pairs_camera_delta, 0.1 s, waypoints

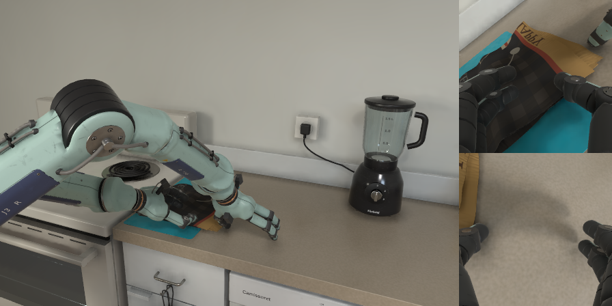R 58 213 1051, 36 59 73, 89 3 -46, 129, tips 0 -76 177, 15 75 178, -15 75 178. L -134 171 1115, 61 24 75, 53 58 -62, 50, tips 0 37 177, 15 -35 178, -15 -36 178. Camera 569, 1 -95 -32

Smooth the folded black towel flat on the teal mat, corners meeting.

R: position x=-3 y=+1 z=+2 rotation rx=+0.4 ry=-0.1 rz=-0.3 grip=+1 thumb thumb_x=+0 thumb_y=+0 thumb_z=-1 index index_x=+0 index_y=+0 index_z=+0 middle middle_x=+0 middle_y=+1 middle_z=+0 | L: position x=+1 y=+5 z=+2 rotation rx=-0.1 ry=+0.1 rz=+0.0 grip=+1 thumb thumb_x=+0 thumb_y=+1 thumb_z=+0 index index_x=+0 index_y=+0 index_z=+0 middle middle_x=+0 middle_y=+0 middle_z=+0
